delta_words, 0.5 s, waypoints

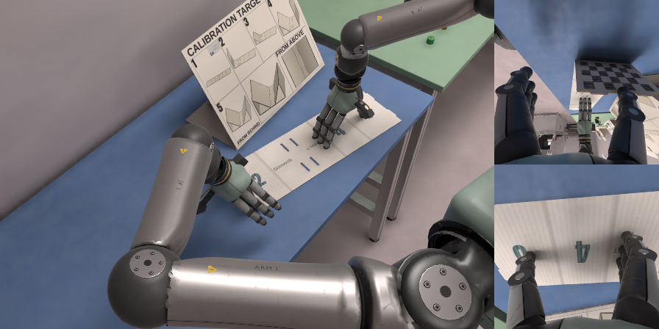R 199 1003 928, 0 100 0, -81 -1 -59, 126, tips 0 -76 145, 23 75 147, 0 75 147, -23 74 146. L -51 904 653, 33 89 32, -61 -5 79, 126, tips 0 76 144, 23 -74 147, 0 -74 147, -23 -74 147. Base. Camera 1020, -4 78 63, 100 6 0

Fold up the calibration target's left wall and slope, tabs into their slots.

R down 10 cw 1 close 8t500505502i500499500m500499500r500499500 L right 21 down 40 away 17 cw 2 tipright 4t500497501 B500500501
